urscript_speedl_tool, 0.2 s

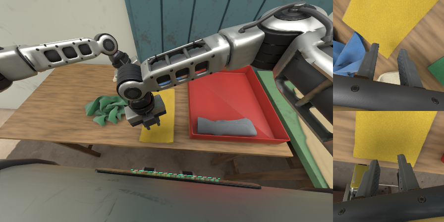R -51 378 178, 11 99 -1, 92 -10 38, 29. L -111 383 383, 43 90 0, -83 40 -38, 31. Base. Head 5 58. Camera 1272, 0 85 53, 100 0 0

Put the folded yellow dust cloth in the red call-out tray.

speedl(in_tool([0.016, 0.082, -0.011, 0.12, 0.21, -0.59]), a=5) # right
rq_move(179) # right
speedl(in_tool([0.049, 0.016, -0.015, -0.02, -0.03, -0.63]), a=5) # left
rq_move(183) # left
set_base([0.000, 0.000, 0.00])
set_head([0.00, 0.00])
